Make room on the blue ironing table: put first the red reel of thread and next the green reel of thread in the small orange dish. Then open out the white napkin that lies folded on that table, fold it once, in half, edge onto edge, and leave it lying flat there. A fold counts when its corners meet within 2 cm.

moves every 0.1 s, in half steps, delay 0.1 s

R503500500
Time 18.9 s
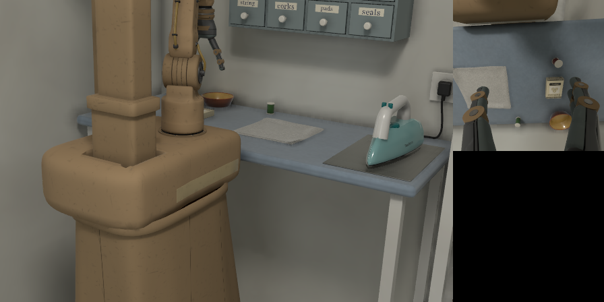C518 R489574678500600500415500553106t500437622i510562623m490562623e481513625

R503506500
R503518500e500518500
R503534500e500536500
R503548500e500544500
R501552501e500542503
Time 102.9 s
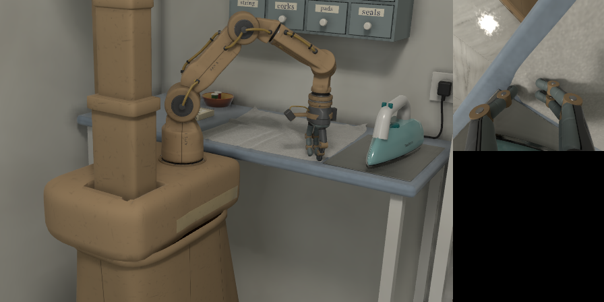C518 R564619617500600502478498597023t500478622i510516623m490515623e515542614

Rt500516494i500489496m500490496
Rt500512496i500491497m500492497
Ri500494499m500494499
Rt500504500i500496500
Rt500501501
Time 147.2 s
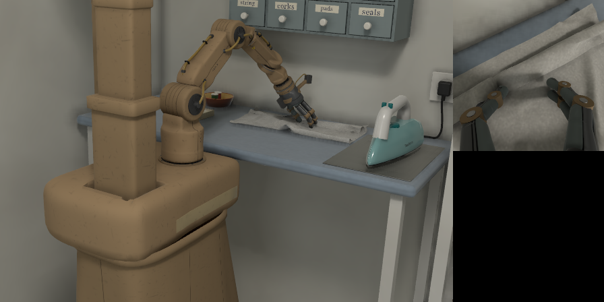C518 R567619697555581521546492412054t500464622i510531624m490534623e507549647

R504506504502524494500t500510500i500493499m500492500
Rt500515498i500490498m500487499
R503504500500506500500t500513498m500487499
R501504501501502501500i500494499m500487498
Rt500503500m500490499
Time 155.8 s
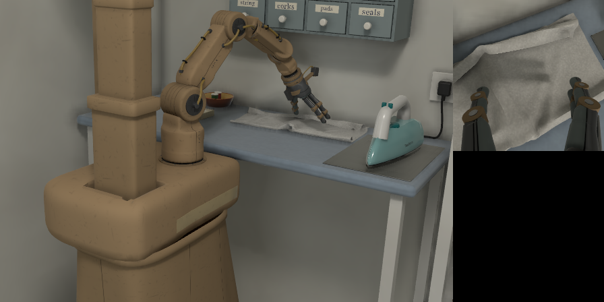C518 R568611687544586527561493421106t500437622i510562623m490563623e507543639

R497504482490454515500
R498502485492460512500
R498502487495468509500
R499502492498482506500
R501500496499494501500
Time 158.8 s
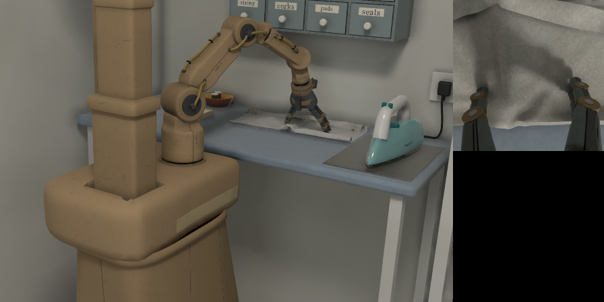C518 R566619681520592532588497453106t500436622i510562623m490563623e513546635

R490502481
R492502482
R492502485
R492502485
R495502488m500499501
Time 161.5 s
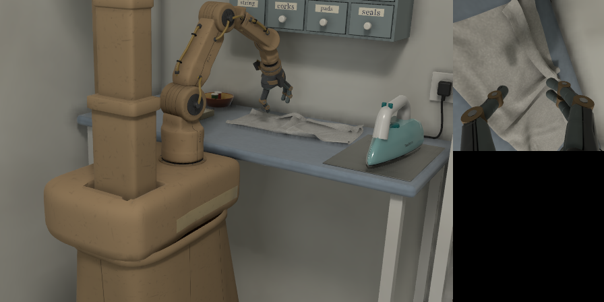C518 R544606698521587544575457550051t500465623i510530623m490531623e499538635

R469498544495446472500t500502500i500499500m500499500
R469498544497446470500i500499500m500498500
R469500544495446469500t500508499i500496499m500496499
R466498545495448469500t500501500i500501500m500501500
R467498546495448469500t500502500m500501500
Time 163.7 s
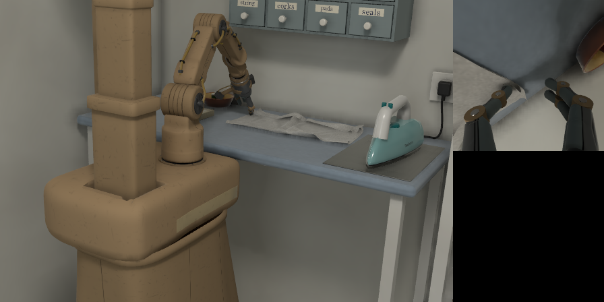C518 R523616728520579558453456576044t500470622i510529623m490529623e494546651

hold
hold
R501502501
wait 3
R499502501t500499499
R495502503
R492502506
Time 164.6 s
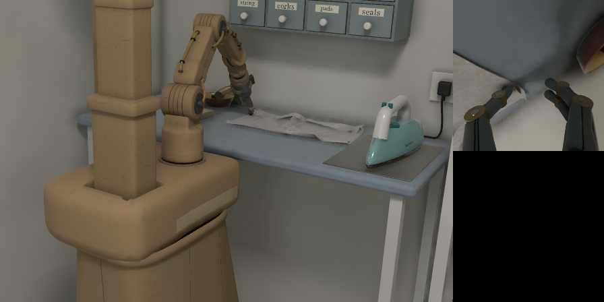C518 R522616728520579558453456576044t500470622i510529623m490529623e494546651

R489500509t500499500
R488500511
R488502511t500499501
R489502509
R491502508
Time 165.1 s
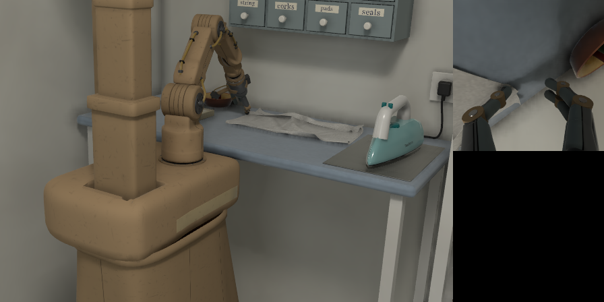C518 R519616731520579558453456576045t500470622i510529623m490529623e493547652

hold
hold
hold
hold
R504502504
R507502507
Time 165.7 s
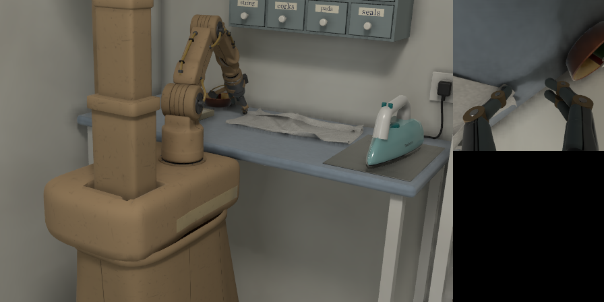C518 R518616732520579558453456576044t500470622i510529623m490529623e492547653

R512502508
R515502510t500499501
R515502513
R514502515
R512502513
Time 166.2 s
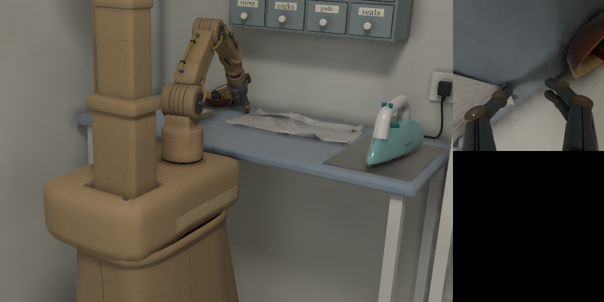C518 R520616734520579558453456576043t500471622i510529623m490529623e493550655

R511502512
hold
R504502504t500498500
hold
Rt500497500
R504502501
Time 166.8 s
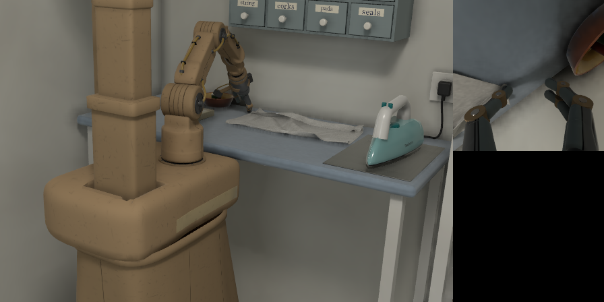C518 R521616736520579558453456576044t500470622i510529623m490529623e494552656

R506502505
R509502508
R511502512
R512502513
R511502512
R511502512
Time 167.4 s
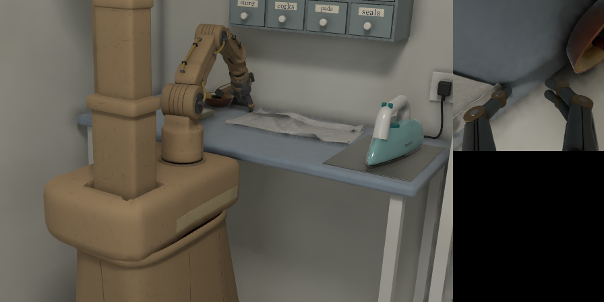C518 R523616739520579558453456576045t500470622i510529623m490529623e495554658

R506500508
hold
hold
Rt500499500
R503498500
R501482501
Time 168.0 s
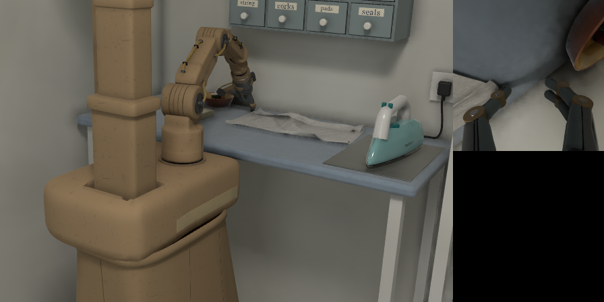C518 R524616740520579558453456576045t500469622i510529623m490529623e496556659

R496466499t500501500
R485466484
R478478467
R478490462
R481496464
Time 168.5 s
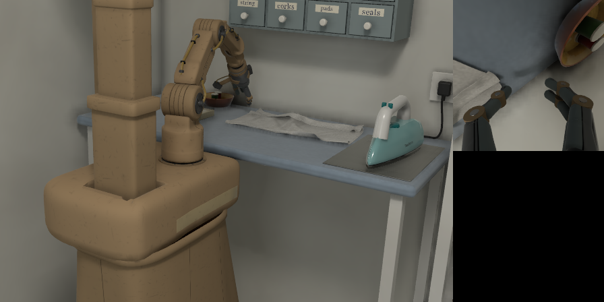C518 R520609736520579558453456576045t500469622i510529623m490529623e494550655

R489500479
R498500493
R501500499
hold
R503500497
R505506486
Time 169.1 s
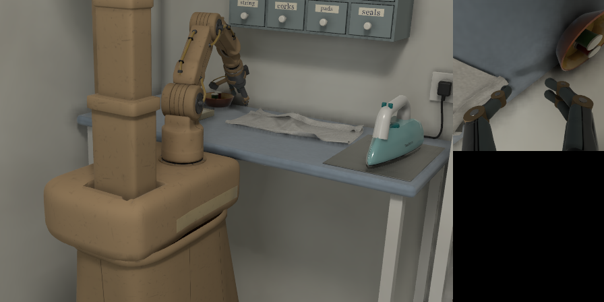C518 R518609732520579558453456576045t500469622i510529623m490529623e492546651

R508514473
R512518465
R512518468
R509516478
R508514488
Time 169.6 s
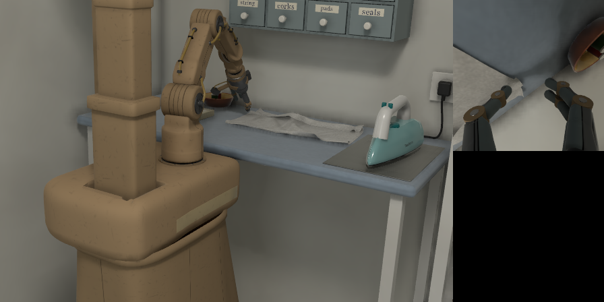C518 R520613726520579558453455576045t500469622i510529623m490529623e492543648

R507514495
R507512498
R504508498
hold
hold
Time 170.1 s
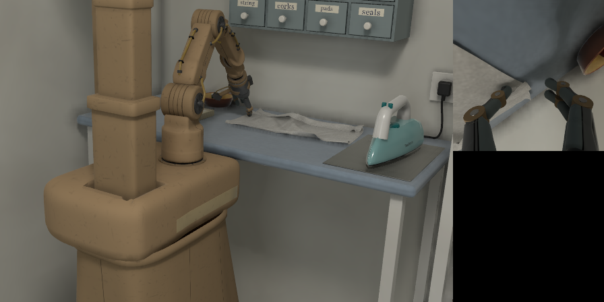C518 R521616724520579558453456576045t500469622i510529623m490529623e493544648

hold
R504498501
R506498502
R510500504
R515500508
R518500510
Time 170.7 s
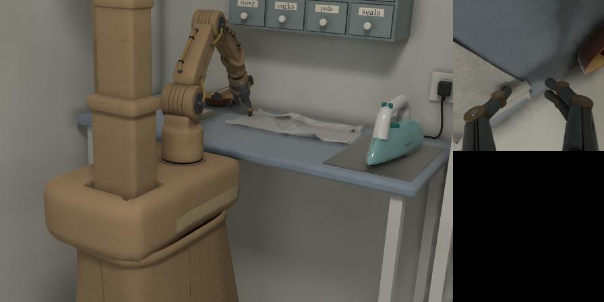C518 R522616725520579558453456576045t500470622i510529623m490529623e494544649

R518498513
R516500515
R514500518
R511500515
R511500512
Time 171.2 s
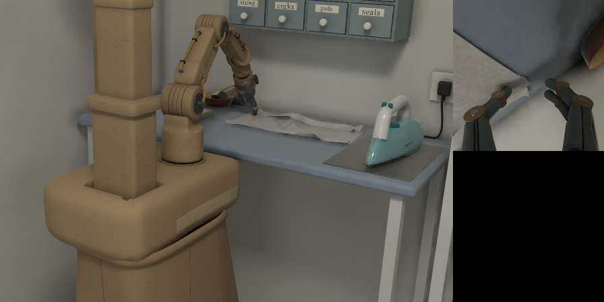C518 R526616729520579558453456576045t500470622i510529623m490529623e496547651

hold
R503500503
hold
hold
R503500503
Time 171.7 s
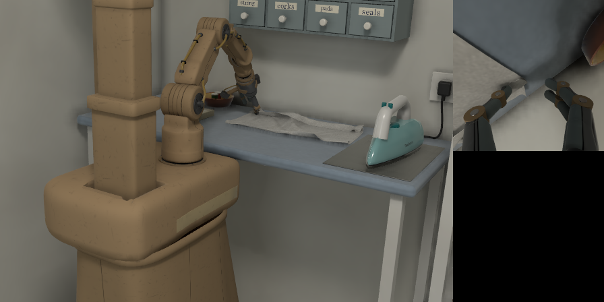C518 R527616731520579558453456576045t500470622i510529623m490529623e497549653

R507498507
R509500511
R511500515
R511500515
R512498513
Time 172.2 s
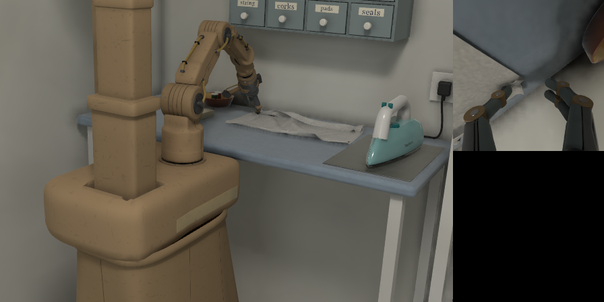C518 R529616733520579558453456576045t500470622i510529623m490529623e498551654

R511500512
R509500511
hold
hold
R503500500
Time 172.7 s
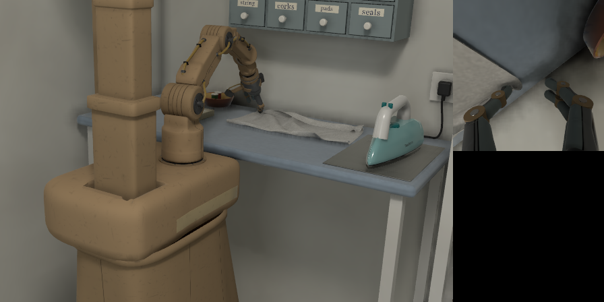C518 R530616736520579558453456576045t500470622i510529623m490529623e499554656

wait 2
R500496500
R499492499
R499490499
R500488500
R501490501
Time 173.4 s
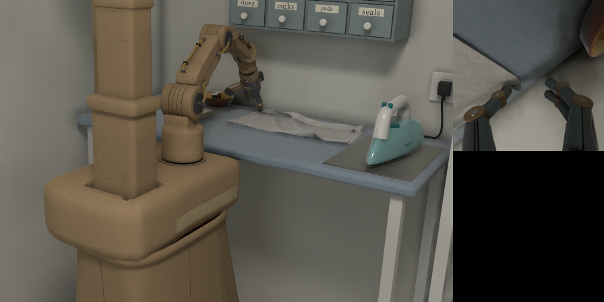C518 R530614736520579558453456576045t500470622i510529623m490529623e499554656

R501492501
hold
hold
hold
R504500504501500499500
R508500509504500498500
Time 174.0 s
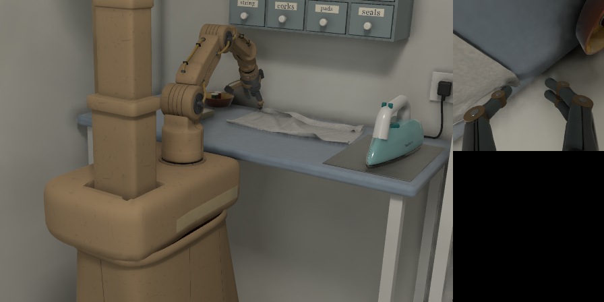C518 R530613737520579558453456576045t500470622i510529623m490529623e498554656

R509504511504500498500
R509506511504500498500
R508508509504500498500
R509510508504500498500
R507510504
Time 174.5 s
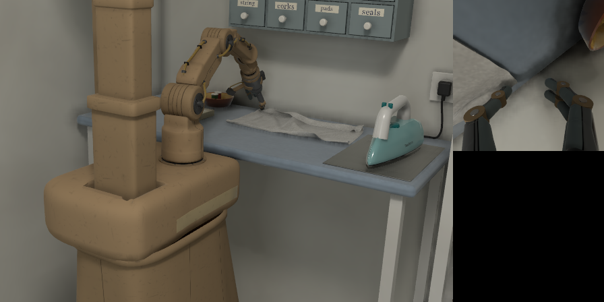C518 R532614740522576561452454575045t500470622i510529623m490529623e499556658

R504508501
hold
hold
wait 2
R500496497
R497492495
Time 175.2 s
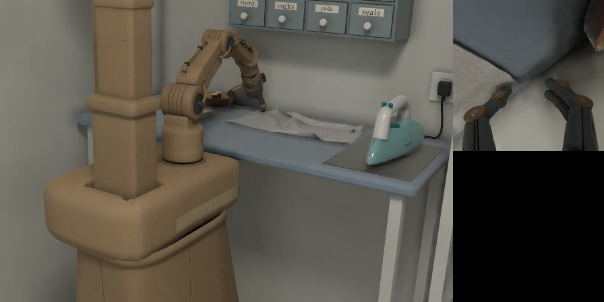C518 R533615740522576562452453574045t500470622i510529623m490529623e500557658

R495494490
R495498488
R497504489
R498508493
R500508497
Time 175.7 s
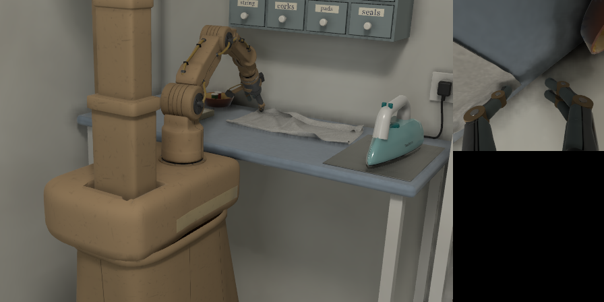C518 R531615738522576562452453574045t500470622i510529623m490529623e499554657

R500506500
R499504499
R493504499501500501500
R487504499
R484504500
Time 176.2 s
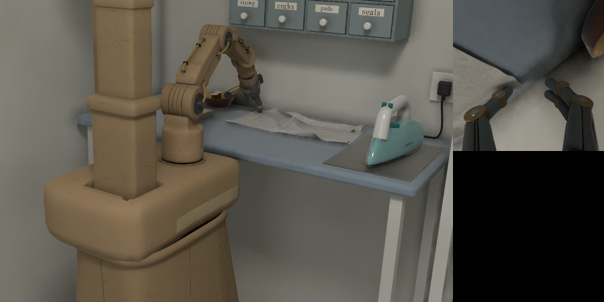C518 R530616738522575562452453574043t500471622i510529623m490529623e498554657

R482502500
R484502500
R489502498t500497500
R493502499
hold
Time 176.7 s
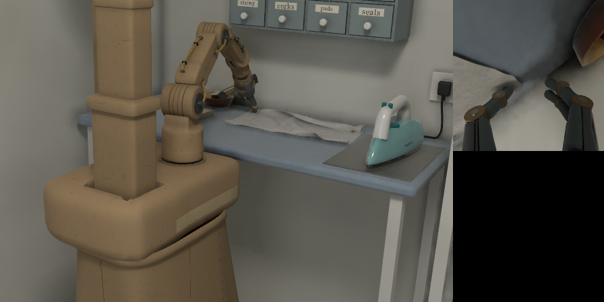C518 R526616737522575562452453574043t500471622i510529623m490529623e496552656

Rt500497501
Rt500497501
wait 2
R500502497
R497502492t500496500
R496502486
R495502482
